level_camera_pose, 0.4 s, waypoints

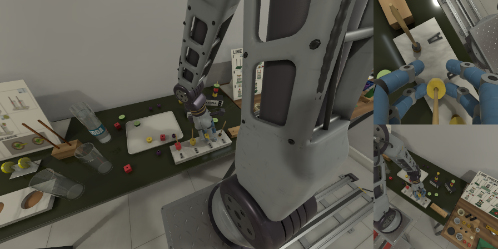R 106 456 339, 40 92 -7, -11 -3 -99, 28, tips 18 -22 146, 18 22 146, -18 19 146, -18 -19 146. Base. Head -21 48. Camera 519, 0 75 66, 100 0 0
R527614335540592493489497401028t500500500i500500500m500500500r500500500 B500500500 E500500

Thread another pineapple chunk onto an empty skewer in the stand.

R527614335540592493489497401034t500497500i500503500m500499498r500501498
